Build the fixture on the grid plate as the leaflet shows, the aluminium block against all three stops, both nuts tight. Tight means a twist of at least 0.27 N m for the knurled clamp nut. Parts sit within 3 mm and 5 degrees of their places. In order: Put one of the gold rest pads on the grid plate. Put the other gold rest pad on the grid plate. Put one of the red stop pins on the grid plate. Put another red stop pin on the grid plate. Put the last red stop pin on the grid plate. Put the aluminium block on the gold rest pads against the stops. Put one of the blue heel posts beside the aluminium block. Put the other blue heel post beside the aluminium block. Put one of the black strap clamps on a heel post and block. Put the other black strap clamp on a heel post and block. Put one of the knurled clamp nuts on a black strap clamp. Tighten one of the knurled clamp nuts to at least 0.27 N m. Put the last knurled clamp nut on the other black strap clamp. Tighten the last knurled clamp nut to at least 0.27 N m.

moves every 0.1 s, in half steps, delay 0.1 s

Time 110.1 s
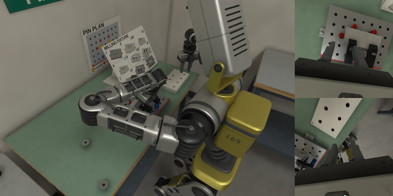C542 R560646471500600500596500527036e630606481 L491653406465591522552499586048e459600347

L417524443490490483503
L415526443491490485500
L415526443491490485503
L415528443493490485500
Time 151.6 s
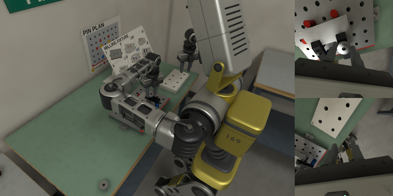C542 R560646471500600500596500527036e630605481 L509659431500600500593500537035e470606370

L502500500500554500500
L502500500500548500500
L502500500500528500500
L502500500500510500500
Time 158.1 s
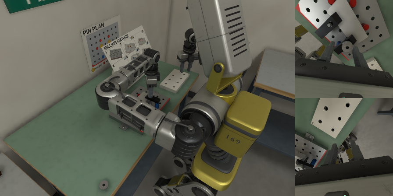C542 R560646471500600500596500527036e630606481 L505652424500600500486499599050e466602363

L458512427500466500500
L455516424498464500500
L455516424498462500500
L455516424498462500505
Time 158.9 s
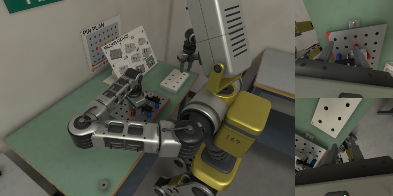C542 R560646471500600500596500527036e630606481 L486658393500600501438499579055e456606330

L455514424498464500500
L455516424500464500500
L457516425500462500500
L461514425498462500500
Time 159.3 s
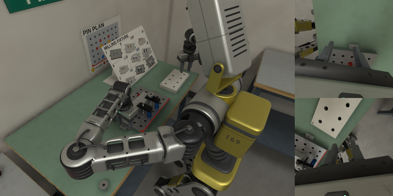C542 R560646471500600500596500527036e630606481 L475662374500600501416500555055e459608303

L464514427498464500500
L468512428500464500504
L470512426500464500500
L471514422498464500497
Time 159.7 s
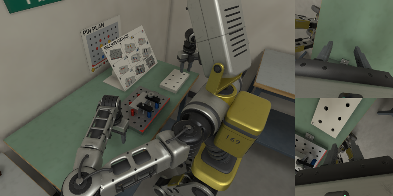C542 R560646471500600500596500527036e630606481 L469664360500600501406500533059e465609290

L472518412498464500500
L474518404500464500500
L482518401500464500500
L488516407498464500500
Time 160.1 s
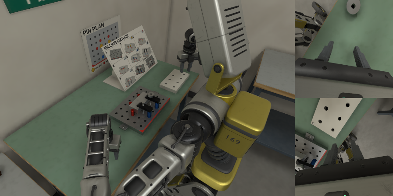C542 R560646471500600500596500527036e629606481 L463668337500600501400500502056e482609268

L491516414498466500500
L491514422500468502500e567496458
L495516442500480502500e550500472
L497516466500492500500
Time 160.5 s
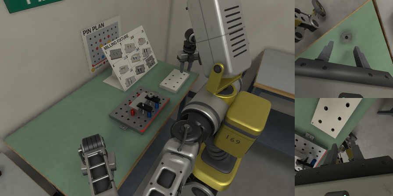C542 R560646471500600500596500527036e629606481 L461671322500600500402500481056e494608260

L497510486
hold
L500500500498500500500
hold
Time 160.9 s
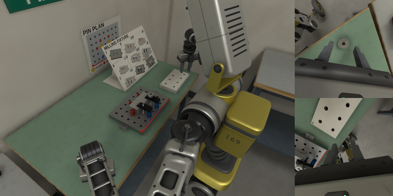C542 R560646471500600500596500527036e629606481 L461673319500600500402500479056e498608258

L500500500
L500502500
L500516500
L502532498
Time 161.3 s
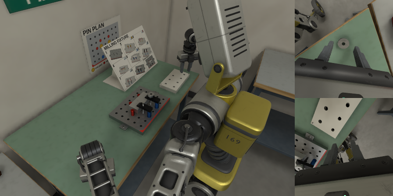C542 R560646471500600500596500527036e629606481 L461674319500600500402500479056e498608258

L502538498
L502534500
L500520500
hold
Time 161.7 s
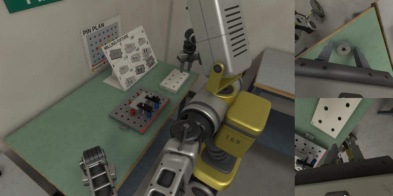C542 R560646471500600500596500527036e629606481 L461681319500600500402500479056e496607259

hold
L500500500500500500460
L500500500500500500460
L500500500500500500460
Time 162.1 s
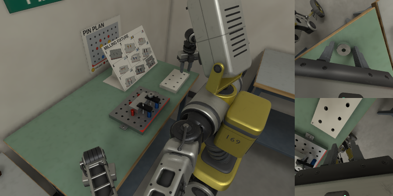C542 R560646471500600500596500527036e629606481 L461681319500600500402500479037e496607259

L500500500500500500490
L500500500500500500490
L500500500500500500490
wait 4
L505490514
L511482529500496500500
L518478551500480500500
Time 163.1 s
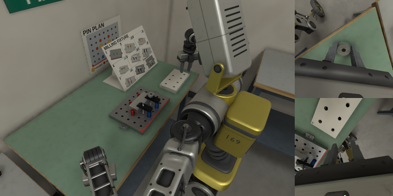C542 R560646471500600500596500527036e629606481 L461681320500600500402500479035e496607259

L526476570500462500500
L531474580500452500500
L531476584502448500500
L531476586502446500500
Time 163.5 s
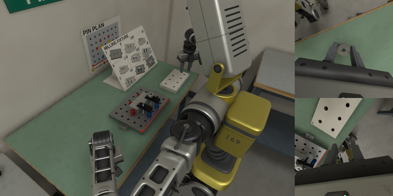C542 R560646471500600500596500527036e629606481 L467676334500600499410499456035e486609265

L534476587500444500500
Re500500498 L534476587500444498500e429498582
L533474585502446498500
L531474586502446500500
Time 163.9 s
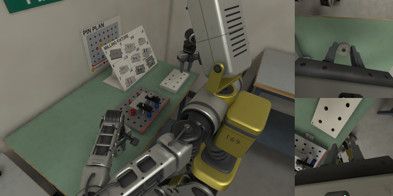C542 R560646471500600500596500527036e629606481 L475670355500600499439500421035e467610286

L533476585500444500500
L533474585500444500500
Re500502500 L533474585502444500500e469486603
L533474583502444500500e479482604
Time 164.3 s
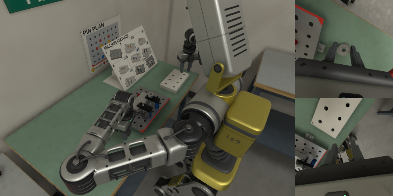C542 R560646471500600500596500527036e629606481 L481665371500600499471499404035e459609303

L533474583500446500500e487482605
L531474586500446500500
L531474586502446500500
L531474584502446500500
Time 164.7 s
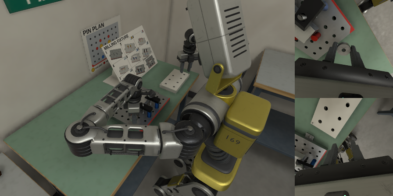C542 R560646471500600500596500527036e629607481 L490658393500600499518499402035e456604332

L531476582502448500500
L528480574502458500500
L525486560500472500500
L515502539500486500500
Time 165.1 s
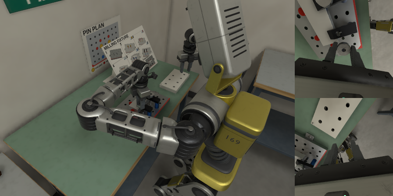C542 R560646471500600500596500527036e629607481 L496654408500600500548500412035e459602346

L508514519
L503512506
hold
L500500500
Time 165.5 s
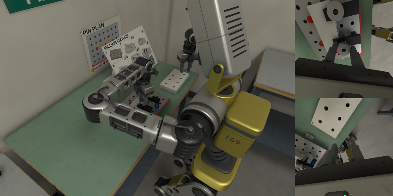C542 R560646471500600500596500527036e629607481 L498656413500600500553500415035e461603352

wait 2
L500502500
L502506500
L502510502
L502510500
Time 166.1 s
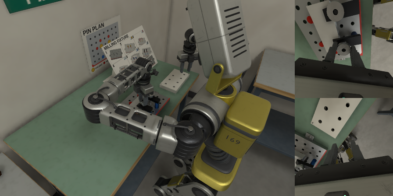C542 R560646471500600500596500527036e629607481 L498656414500600500553500415035e461603352

L500510500
L500506500
hold
hold
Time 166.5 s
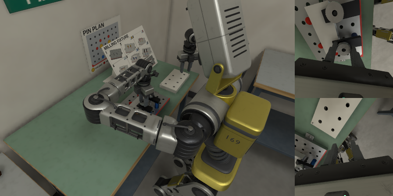C542 R560646471500600500596500527036e629607481 L498658414500600500553500415035e461604352

L500502498500548500500
L500502498500596500500e500498500
L498502500500614500500
L498502500500616500500
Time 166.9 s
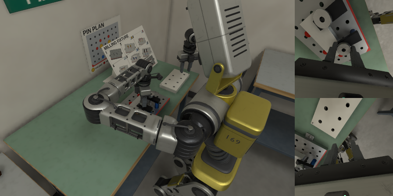C542 R560646471500600500596500527036e629607481 L498658414500600500510500400035e461604352

L498502500500614500500
L498502500500614500500
L498502502500614500500e500498500
L498502502500616500500
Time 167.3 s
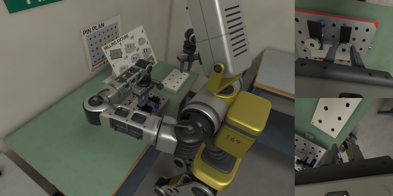C542 R560646471500600500596500527036e629606481 L498658413500600500430500428035e461606352

L498502502500616500500
L500500504500614500500
L500500504500614500500
L500500504502616500500e500502500
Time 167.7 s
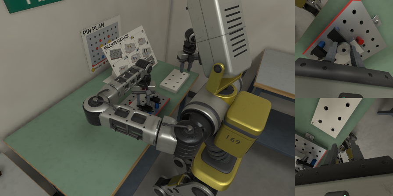C542 R560646471500600500596500527036e629606481 L498658413500600499400500507035e461606352

L502500504502616500500
L502500504500616500500
L502498504500616500500
L502498504500614498500e500498500
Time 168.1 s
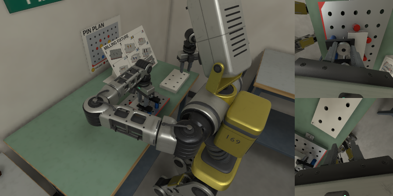C542 R560646471500600500596500527036e629606481 L498658413499600500450500587035e461607352

L502498502500614498500
L502498502500616500500
L504498502500616500500
L504498500500616500500e500496500
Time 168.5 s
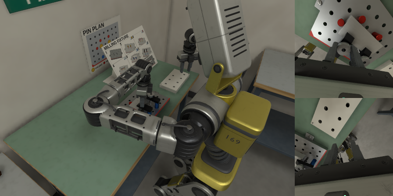C542 R560646471500600500596500527036e629606481 L498658414500600500534500594035e461608352

L504496500500616500500
L502496500500616500500
L502496500500616500500
L502496498500614500500
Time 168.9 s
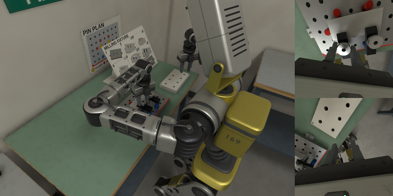C542 R560646471500600500596500527036e629606481 L498658414500600500594500534035e461608352

L502496498500614500500e500498500
L500496498498608500514
L500496498500568500511
L500498500500516500500
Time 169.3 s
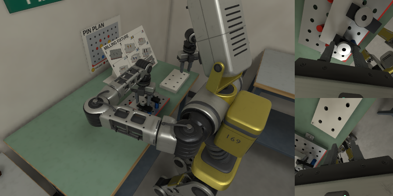C542 R560646471500600500596500527036e630606481 L498658414500600500593500464046e461608352

L500500500500454500500
L500500500500404500500
L500500500500384500500e500492498
L500500500500382500500
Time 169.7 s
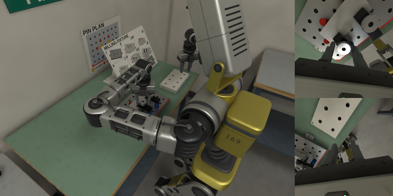C542 R560646471500600500596500527036e630606481 L498658414500600500598500520046e461608352

L500500500500382500500
L500500500500382500500
Re500500498 L498500500500382500500e500494500
L500500500500382500500
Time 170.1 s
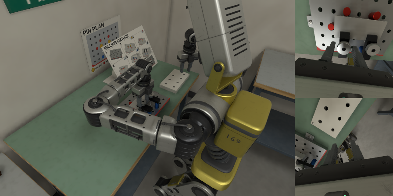C542 R560647471500600500596500527036e630606481 L498658414500600500545500589046e461607352

L500500500500382500500
L500500500500382500500
L500500500500382500500e500496500
L500500500500382500500
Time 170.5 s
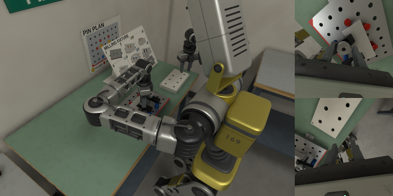C542 R560646471500600500596500527036e630606481 L498658414500600500469500595046e461607352

L500500500500382500500
L500500500500380498500e500492498
L500500500500380498500
L500500500500382500500
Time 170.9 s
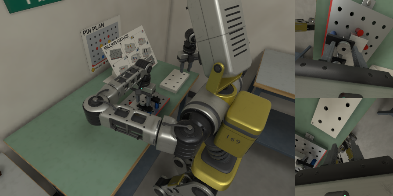C542 R560646471500600500596500527036e630606481 L498658414500600500406500535046e461606352

L500500500500382500500
L500500500500382500500
L500500500500382500500e500494500
L500500500500382500500
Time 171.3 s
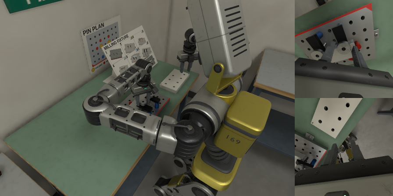C542 R560646471500600500596500527036e630606481 L498658414500600500420500439046e461605352

L500500500500382500500
L500500500500382500500e500490498
L500500500500382500500
L500500500500382500500
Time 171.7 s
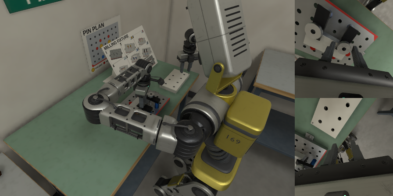C542 R560647471500600500596500527036e630606481 L498658414500600500486500401046e461604352

L502500500500382500500
L500500500500390500460
L500500500500430500460
L500500500502474500465
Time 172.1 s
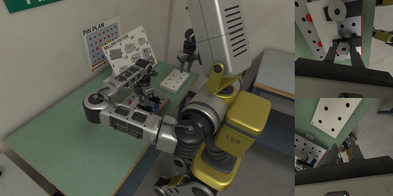C542 R560646471500600500596500527036e630606481 L498658414500600500563500423035e461604352

hold
hold
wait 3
L500500500500550500500e500498500
L500500500500600500500
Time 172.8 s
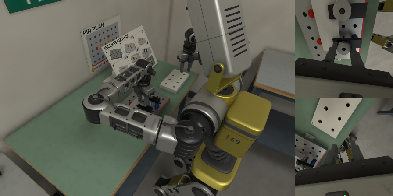C542 R560646471500600500596500527036e630606481 L498658414500600500567500426035e461604352

L500500500500618500500
L500500500500618500500e500504500
L500500500500618500500
L500500500500620500500
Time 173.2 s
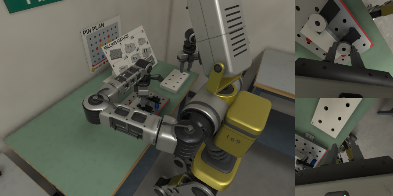C542 R560646471500600500596500527036e630606481 L498658414500600500492500400035e461604352

L500500500500620500500e500502500
L500500500500618500500
L500500500500618500500
L500500500500618500500
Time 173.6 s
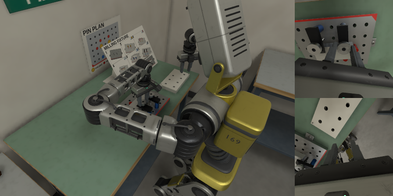C542 R560646471500600500596500527036e630606481 L498658414500600500417500444035e461605352

L500500500500618500500e500502500
L500500500500620500500
L500500500500620500500
L500500502500618500500e500498500
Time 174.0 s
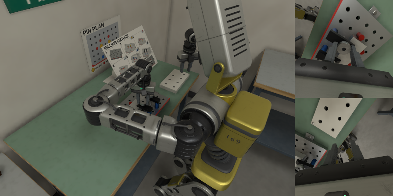C542 R560646471500600500596500527036e630606481 L498658414500600500405500530035e461606352

L500500500500618500500
L500500500500618500500
L500500500500620500500
L500500500500620500500
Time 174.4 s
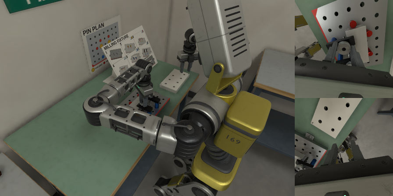C542 R560646471500600500596500527036e630606481 L498658414500600500475500597035e461607352

L500500500500618500500e500500500
L500500500500618500500
L500500500500618500500
L500500500500618500500
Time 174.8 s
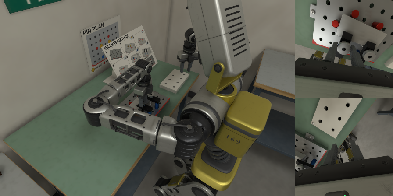C542 R560646471500600500596500527036e630606481 L498658414500600500560500580035e461608352

L500500500500620500500e500498498
L500500500500620500500
L500500500500618500500
L500500500500610500514
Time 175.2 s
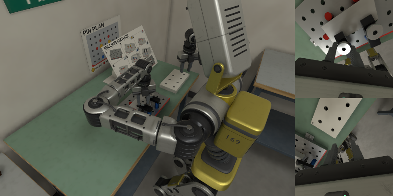C542 R560646471500600500596500527036e630606481 L498658414500600500599500514035e461608352

L500500500500570500511
hold
hold
L500500500500492500500
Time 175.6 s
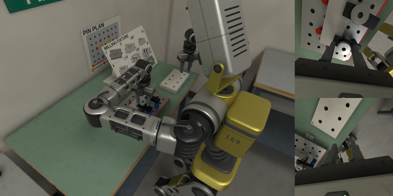C542 R560646471500600500596500527036e630606481 L498658414500600500592500462046e461609352

L500500500500450500500e500494500
L500500500500406500500
L500500500500386500500
L500500500500382500500e500496498
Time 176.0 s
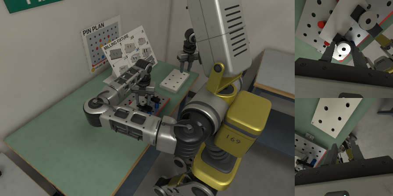C542 R560646471500600500596500527036e630606481 L498658414500600500600500497046e461608352

L500500500500380500500
L500500500500382500500
L500500500500382500500e500496500
L500500500500382500500
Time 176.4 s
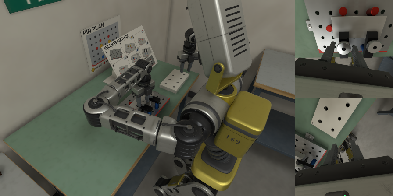C542 R560646471500600500596500527036e630606481 L498658414500600500565500576046e461608352

L500500500500382500500
L500502500500382500500e502496504
L500500500500382500500
L500500500500380500500
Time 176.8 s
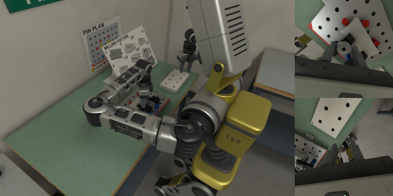C542 R560646471500600500596500527036e630606481 L498658414500600500470500595046e461607352

L500500500500380500500e500496500
L500500500500382498500
L500498500500382498500
L500500500500382500500e500496500
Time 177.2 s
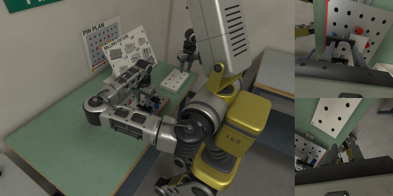C542 R560646471500600500596500527036e630606481 L498658414500600500411500546046e461607352

L500500500500382500500
L500500500500382500500e500490498
L500500500500382500500
L500498500500382500500
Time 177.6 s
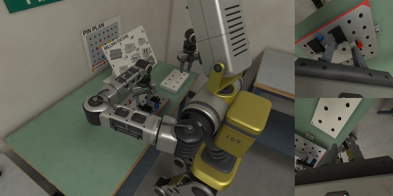C542 R560647471500600500596500527036e630606481 L498658414500600500409500459046e461605352

L500498500500382500500
L500500500500382500500
L500502500500382500500e500494500
L500500500500382500500
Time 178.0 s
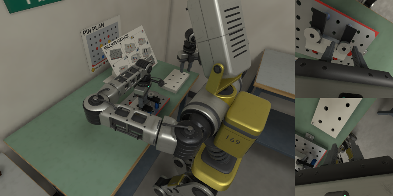C542 R560646471500600500596500527036e629606481 L498658414500600500475500403046e461605352

L500500500500382500500
L500500500500390500460
L500500500502430500460
L500500500502474500460
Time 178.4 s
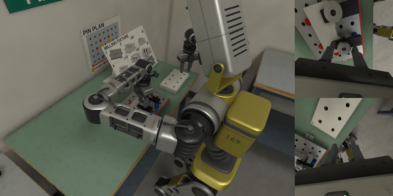C542 R560646471500600500596500527036e630606481 L498658414500600500558500418044e461604352

L500500500500496500490
L500500500500502500490
L500500500500502500490
hold
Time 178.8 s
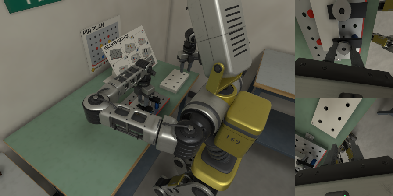C542 R560646471500600500596500527036e630606481 L498658414500600500566500425035e461604352

hold
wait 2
L500500500500550500500e500496500
L500500500500600500500
L500500500500616500500
